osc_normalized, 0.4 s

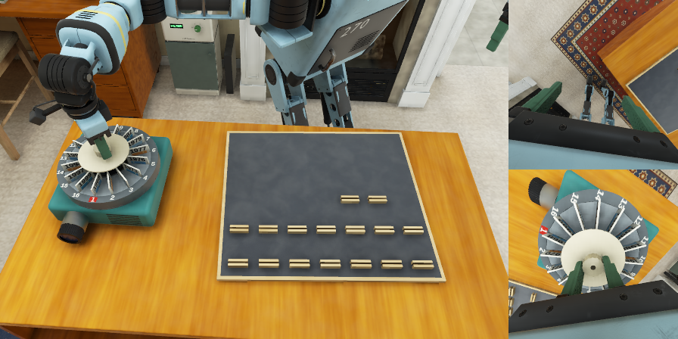R 69 -777 151, 0 0 -100, -100 -5 0, 35. L 407 145 284, 0 0 -100, 0 -100 0, 110. Base. Camera 736 -804 818, -50 34 -80, 56 83 0

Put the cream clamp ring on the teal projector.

[-0.003, -0.008, -0.011, 0.000, 0.000, 0.000, 0.45, 0.000, 0.000, 0.000, 0.000, 0.000, 0.000, -1.00, 0.000, 0.000, 0.000]
